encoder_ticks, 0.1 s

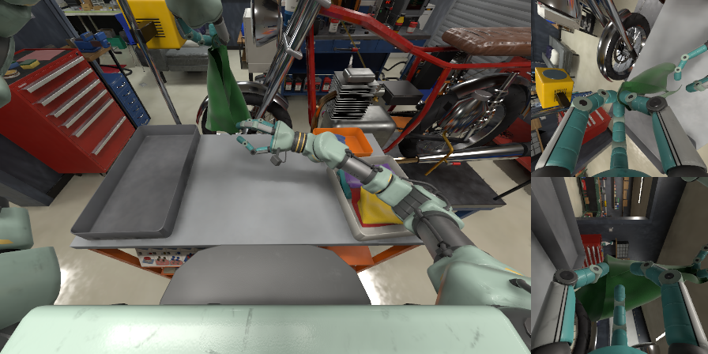R joints 52 31 -60 101 141 -24 -36, 527 66 1165, 20 97 11, 47 -19 86, 36, tips 0 -26 146, 23 13 147, -22 13 146. L joints 116 28 -77 101 117 -121 165, 576 114 1372, 69 1 -72, -43 -79 -43, 4, tips 0 9 147, 9 -6 147, -8 -6 147. Torso joints 461. Base. Head 0 52. Camera 102 0 1489, 61 0 -79, 0 -100 0
2639,2400,1364,3195,3651,1769,1640,36,0,-26,146,23,13,147,-22,13,146,3368,2367,1177,3201,3375,666,3922,4,0,9,147,9,-6,147,-8,-6,147,461,0,0,2048,2048,2639

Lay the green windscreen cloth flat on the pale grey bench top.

2655,2366,1344,3177,3628,1791,1647,36,0,-26,146,23,13,146,-22,13,146,3368,2367,1177,3201,3375,666,3922,0,0,4,144,4,-3,144,-3,-2,144,461,0,0,2048,2047,2639
